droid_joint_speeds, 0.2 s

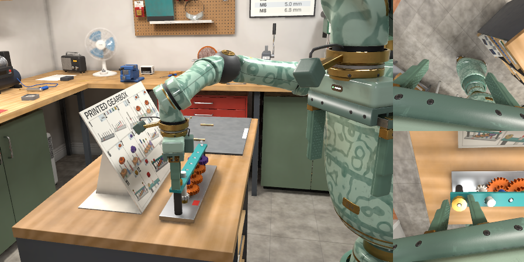R joints 112 17 -107 67 137 -100 98, 597 -113 106, 0 0 -100, -35 -94 0, 35. L joints 136 50 -102 90 164 -135 92, 486 305 295, 0 0 -100, 0 -100 0, 110. Torso joints 284. Base. Camera 812 644 490, -32 -89 -31, -94 34 -3

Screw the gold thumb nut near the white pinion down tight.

[-0.25, 0.06, 0.47, 0.00, -0.23, -0.35, -1.87, 0.68, 0.00, 0.00, 0.00, 0.00, 0.00, 0.00, 0.00, 0.00, 0.000, 0.000, 0.000, 0.00]
